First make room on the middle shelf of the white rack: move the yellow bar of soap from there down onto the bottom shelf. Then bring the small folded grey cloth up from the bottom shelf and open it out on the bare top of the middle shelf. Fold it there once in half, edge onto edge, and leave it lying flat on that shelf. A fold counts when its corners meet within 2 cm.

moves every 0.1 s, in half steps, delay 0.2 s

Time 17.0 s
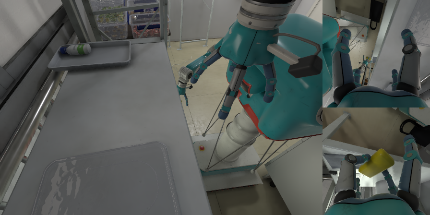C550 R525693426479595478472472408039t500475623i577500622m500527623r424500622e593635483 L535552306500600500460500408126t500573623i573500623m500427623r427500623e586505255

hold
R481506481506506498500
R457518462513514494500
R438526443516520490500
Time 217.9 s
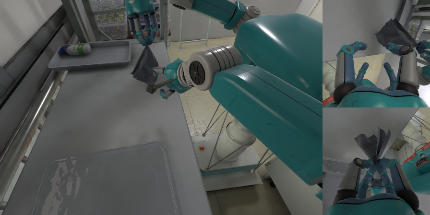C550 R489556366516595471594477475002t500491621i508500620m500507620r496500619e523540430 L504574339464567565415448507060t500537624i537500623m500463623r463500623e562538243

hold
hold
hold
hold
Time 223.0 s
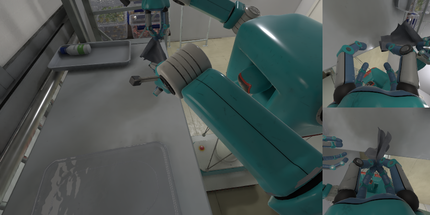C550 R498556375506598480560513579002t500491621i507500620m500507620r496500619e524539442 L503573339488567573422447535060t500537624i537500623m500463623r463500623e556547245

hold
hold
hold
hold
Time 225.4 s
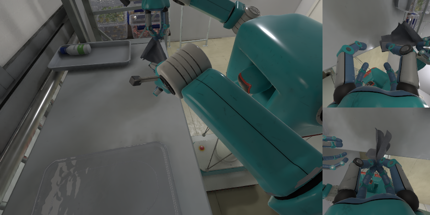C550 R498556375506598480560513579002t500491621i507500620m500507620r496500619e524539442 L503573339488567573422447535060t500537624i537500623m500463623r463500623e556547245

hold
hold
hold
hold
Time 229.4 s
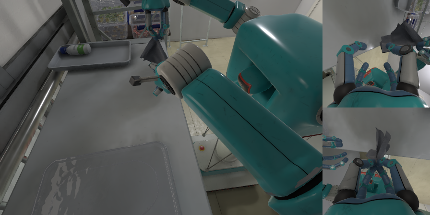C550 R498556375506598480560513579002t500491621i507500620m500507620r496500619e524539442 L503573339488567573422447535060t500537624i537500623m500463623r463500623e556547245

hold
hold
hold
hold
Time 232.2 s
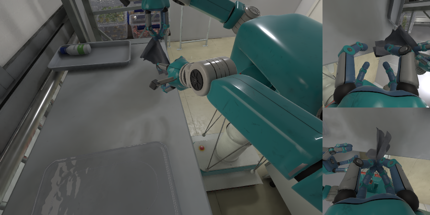C550 R498556375506598480560513579002t500491621i507500620m500507620r496500619e524539442 L507576351458552574421439499054t500534623i534500623m500467623r467500623e560535247

L507502515507488502500
L505498509505492503500
hold
hold
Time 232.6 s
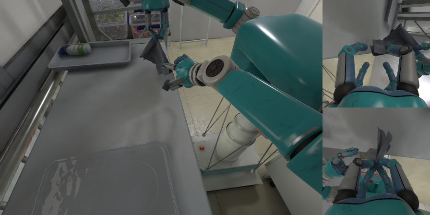C550 R498556375506598480560513579002t500491621i507500620m500507620r496500619e524539442 L509577354451548573422438488054t500534623i534500623m500466623r466500623e557539248

L500496500
hold
hold
hold
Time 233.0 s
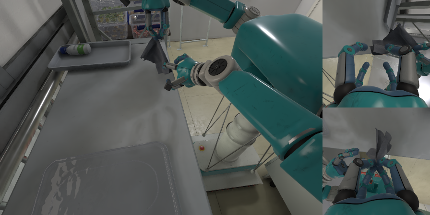C550 R498556375506598480560513579002t500491621i507500620m500507620r496500619e524539442 L509577354450547573423438488054t500534623i534500623m500466623r466500623e557539247

hold
hold
hold
hold
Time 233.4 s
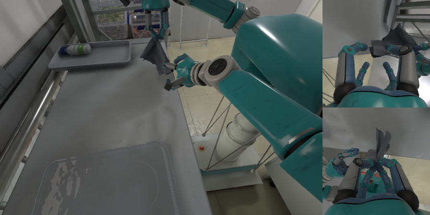C550 R498556375506598480560513579002t500491621i507500620m500507620r496500619e524539442 L509577354450547573423438488054t500534623i534500623m500466623r466500623e557539248

hold
hold
hold
hold
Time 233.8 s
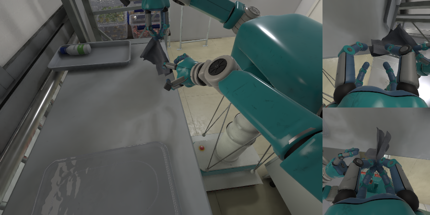C550 R498556375506598480560513579002t500491621i507500620m500507620r496500619e524539442 L509577354450547573423438488054t500534623i534500623m500466623r466500623e557539248

hold
hold
hold
hold
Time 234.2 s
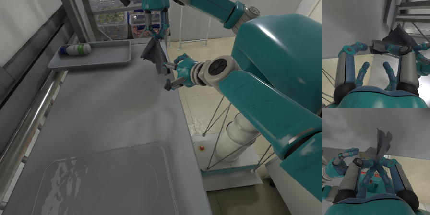C550 R498556375506598480560513579002t500491621i507500620m500507620r496500619e524539442 L509577354450547573423438488054t500534623i534500623m500466623r466500623e557539248

hold
hold
hold
hold
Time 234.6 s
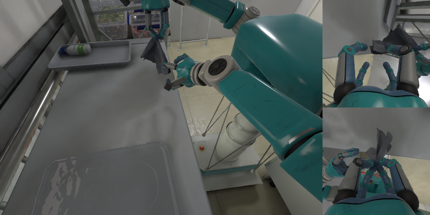C550 R498556375506598480560513579002t500491621i507500620m500507620r496500619e524539442 L509577354450547573423438488054t500534623i534500623m500466623r466500623e557539248

hold
hold
hold
hold
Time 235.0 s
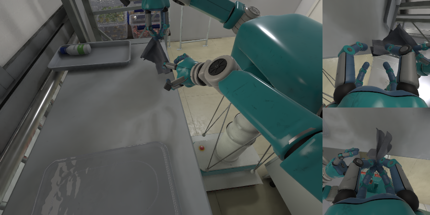C550 R498556375506598480560513579002t500491621i507500620m500507620r496500619e524539442 L509577354450547573423438488054t500534623i534500623m500466623r466500623e557539248

hold
hold
hold
hold
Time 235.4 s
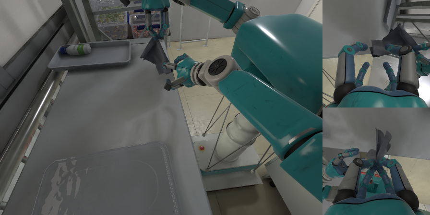C550 R498556375506598480560513579002t500491621i507500620m500507620r496500619e524539442 L509577354450547573423438488054t500534623i534500623m500466623r466500623e557539248

hold
hold
hold
hold
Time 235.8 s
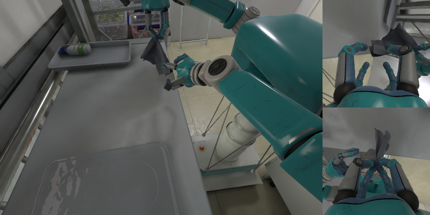C550 R498556375506598480560513579002t500491621i507500620m500507620r496500619e524539442 L509577354450547573423438488054t500534623i534500623m500466623r466500623e557539248

hold
hold
hold
hold
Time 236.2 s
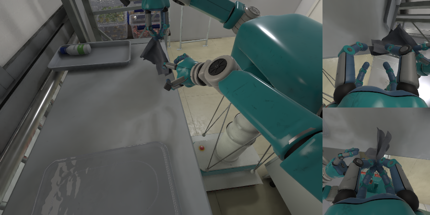C550 R498556375506598480560513579002t500491621i507500620m500507620r496500619e524539442 L509577354450547573423438488054t500534623i534500623m500466623r466500623e557539248

hold
hold
hold
hold
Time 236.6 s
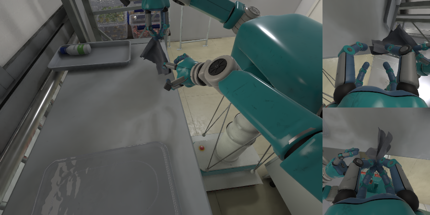C550 R498556375506598480560513579002t500491621i507500620m500507620r496500619e524539442 L509577354450547573423438488054t500534623i534500623m500466623r466500623e557539248

hold
hold
hold
hold
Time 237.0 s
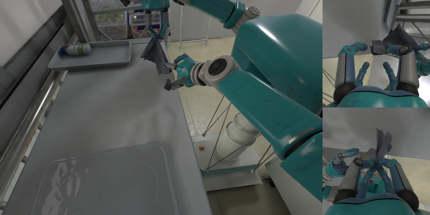C550 R498556375506598480560513579002t500491621i507500620m500507620r496500619e524539442 L509577354450547573423438488054t500534623i534500623m500466623r466500623e557539247

hold
L499500517
L496502531
L491506535
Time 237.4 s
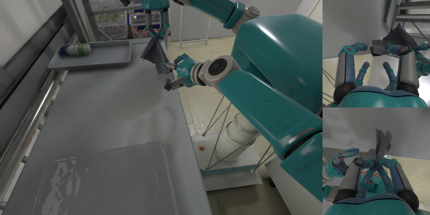C550 R498556375506598480560513579002t500491621i507500620m500507620r496500619e524539442 L509577354450547573423438488054t500534623i534500623m500466623r466500623e556540249

L489506529t500496500i496500500m500505500r505500500
L487508523t500495500i495500500
L487508519t500495500i495500500m500506500r505500500
L493504511t500495500i495500500m500506500r506500500
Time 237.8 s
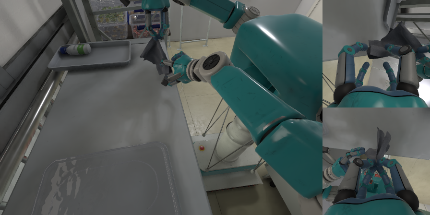C550 R498556375506598480560513579002t500491621i507500620m500507620r496500619e524539442 L506579362450547573423438488048t500531623i531500623m500469623r469500623e551543254

Lt500495500i495500500m500506500r505500500
Lt500495500i495500500m500506500r506500500
Lt500495500i495500500m500506500r506500500
Lt500495500i495500500m500506500r506500500
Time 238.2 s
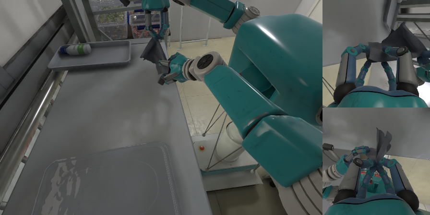C550 R498556375506598480560513579002t500491621i507500620m500507620r496500619e524539442 L505580363450547573423438488037t500526623i527500623m500475623r474500623e549544255

Lt500495500i495500500m500506500r506500500
Lt500495500i495500500m500506500r506500500
Lt500495500i495500500m500506500r506500500
Lt500495500i495500500m500506500r506500500
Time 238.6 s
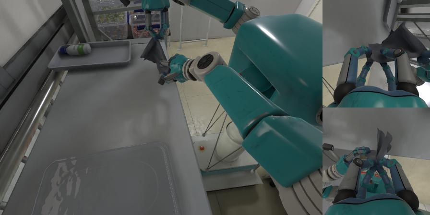C550 R498556375506598480560513579002t500491621i507500620m500507620r496500619e524539442 L505580363450547573423438488024t500519623i521500623m500482624r481500624e549544255

Lt500495500i494500500m500506500r506500500
Lt500495500i494500500m500506500r506500500
Lt500495499i494500499m500505499r505500499
Lt500496500i494500500
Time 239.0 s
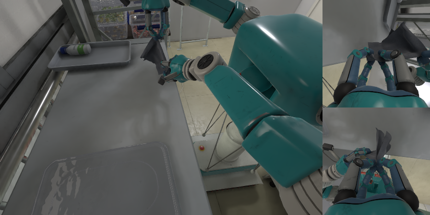C550 R498556375506598480560513579002t500491621i507500620m500507620r496500619e524539442 L505580363450547573423438488010t500512623i514500624m500489624r488500624e549544255

Lt500495498i492500497m500509496r509500496
Lt500490494i484500491m500517490r517500490
Lt500485491i479500486m500522486r522500486
L503498501t500487493i482500489m500520488r520500488
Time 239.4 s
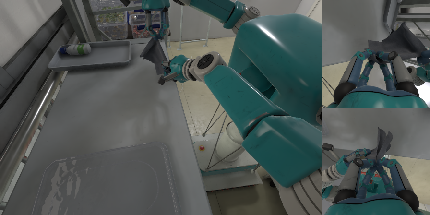C550 R498556375506598480560513579002t500491621i507500620m500507620r496500619e524539442 L505580363450547573423438488004t500510623i511500624m500492623r491500623e549544255

Lt500488493m500518489r518500489
Lt500489494i483500490
Lt500490494i485500491m500516490r516500490
Li486500491m500515491r515500491
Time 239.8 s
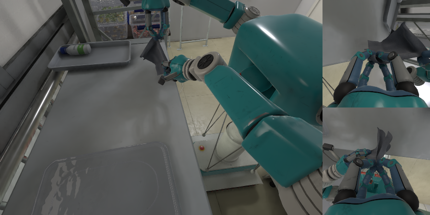C550 R498556375506598480560513579002t500491621i507500620m500507620r496500619e524539442 L505580363450547573423438488003t500509623i510500623m500493623r492500623e549544255

Lt500491495i487500492m500514492r514500492
hold
Li487500493
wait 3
R505498496500508500500 L503496495496502499500t500492495
R507498496501518497500e503492503 L504494488490504497500e515462501
R509498495501522497500 L506492485488506496500e520450504
R511498494501524497500 L506490485488508496500t500491495i486500492e521450506
